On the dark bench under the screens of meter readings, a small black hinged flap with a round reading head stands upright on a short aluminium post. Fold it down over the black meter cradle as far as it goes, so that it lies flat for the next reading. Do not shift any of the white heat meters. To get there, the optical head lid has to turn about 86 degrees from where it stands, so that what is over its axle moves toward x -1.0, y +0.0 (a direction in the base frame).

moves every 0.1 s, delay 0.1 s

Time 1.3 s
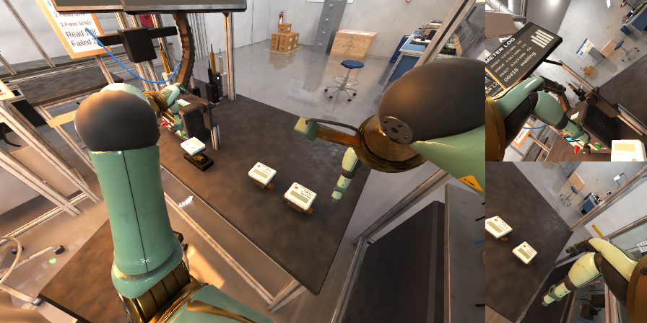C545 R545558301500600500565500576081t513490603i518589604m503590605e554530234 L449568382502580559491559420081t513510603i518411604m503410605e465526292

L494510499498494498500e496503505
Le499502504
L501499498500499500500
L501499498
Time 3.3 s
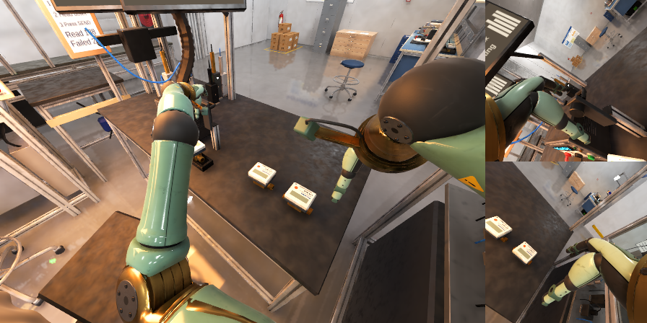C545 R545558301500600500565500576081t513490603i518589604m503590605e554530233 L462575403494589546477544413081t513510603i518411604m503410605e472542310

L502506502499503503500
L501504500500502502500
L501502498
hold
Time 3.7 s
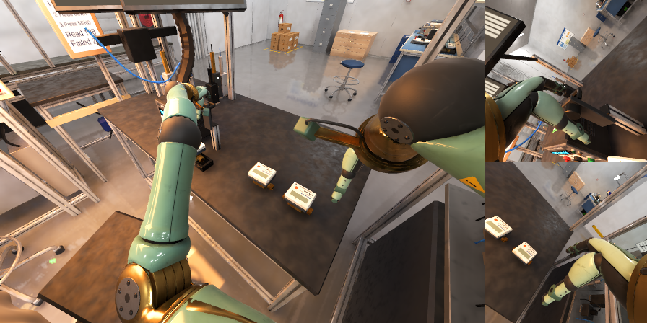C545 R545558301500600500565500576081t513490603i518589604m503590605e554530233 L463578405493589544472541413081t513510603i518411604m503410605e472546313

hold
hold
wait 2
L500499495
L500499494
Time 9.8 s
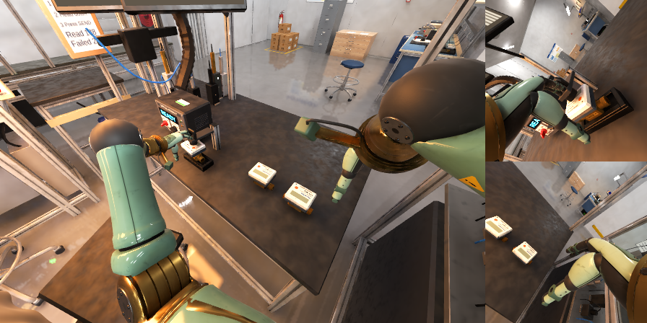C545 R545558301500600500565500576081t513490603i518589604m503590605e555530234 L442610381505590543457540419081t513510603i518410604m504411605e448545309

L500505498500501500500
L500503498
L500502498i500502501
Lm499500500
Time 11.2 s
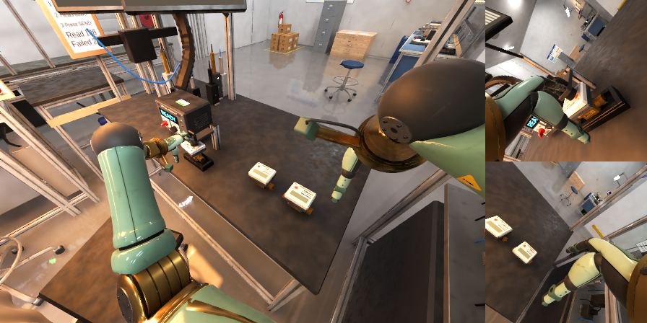C545 R545558301500600500565500576081t513490603i518589604m503590605e554530234 L442611382505590543456541420081t513510603i518410604m503410605e447546310

L498496495i500504501
L497491493
L496486490
L495481487i500498500e510492498
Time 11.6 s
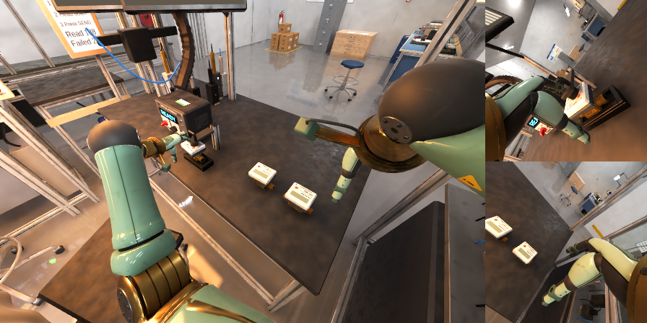C545 R545558301500600500565500576081t513490603i518589604m503590605e555530234 L441609379505590542456540420081t513510603i518414605m504411605e448544308

L493479485i500497499e515492500
L492478484e513492498
L491478483e508492495
L491477482e509493496
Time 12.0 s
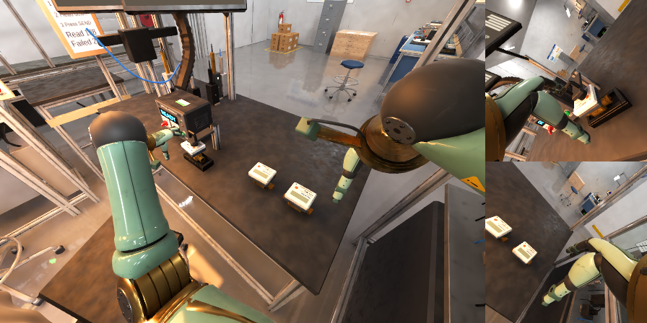C545 R545558301500600500565500576081t513490603i518589604m503590605e555530234 L436598373505590543456540420081t513510603i518411604m504411605e453538305

L492477483e510493497
L493480485m499500500e508496499
L494485488e506500501
L496491493e503502503
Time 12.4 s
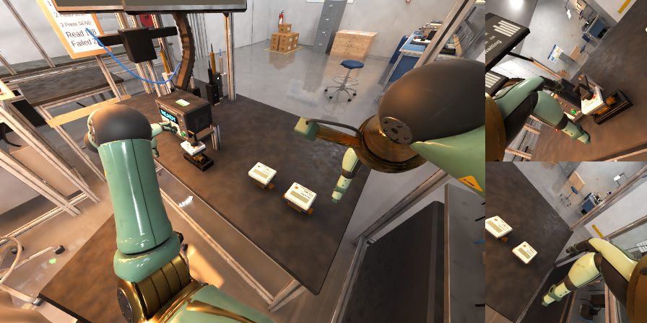C545 R545558301500600500565500576081t513490603i518589604m503590605e555530234 L433590367505590542456540420081t513510603i518411604m503411605e457535303

hold
hold
hold
hold
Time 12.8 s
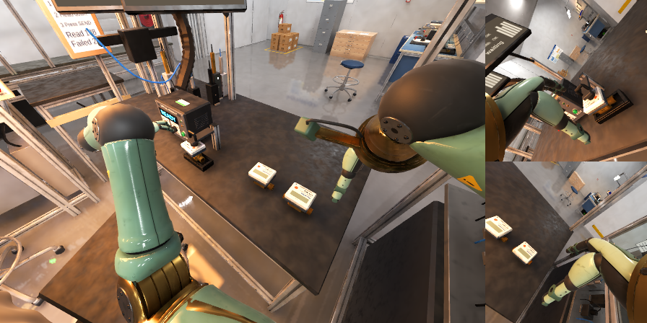C545 R545558301500600500565500576081t513490603i518589604m503590605e555530234 L433589367505590542456540420081t513510603i518411604m503411605e458535304

hold
hold
hold
hold
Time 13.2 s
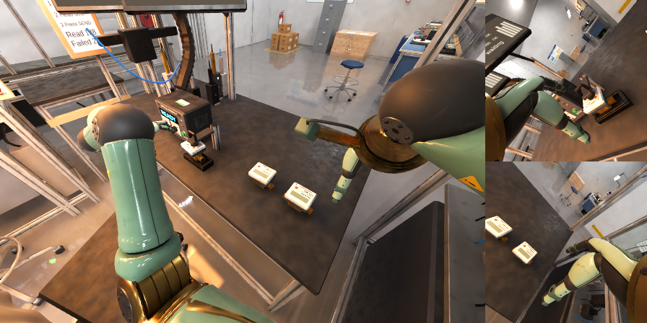C545 R545558301500600500565500576081t513490603i518589604m503590605e555530234 L433589367505590542456540420081t513510603i518411604m503411605e458535304

hold
hold
hold
hold
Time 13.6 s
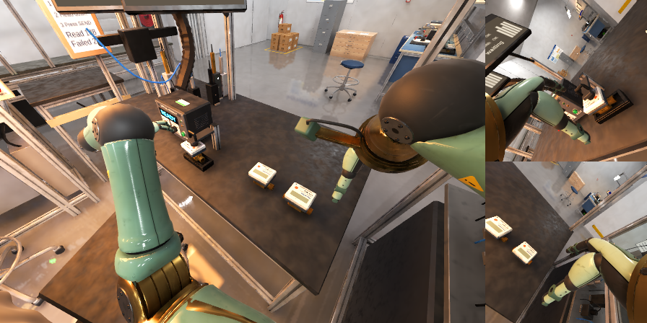C545 R545558301500600500565500576081t513490603i518589604m503590605e555530234 L433589367505590542456540420081t513510603i518411604m503411605e458535304

done
